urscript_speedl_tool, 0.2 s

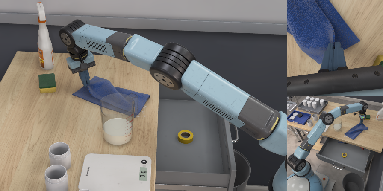R -206 1037 1565, 13 99 8, -88 15 -46, 3. Camera 1990, 1 57 82, 100 -2 0

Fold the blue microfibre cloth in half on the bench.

speedl(in_tool([0.004, 0.029, 0.017, 0.03, 0.01, 0.08]), a=5)
rq_move(255)
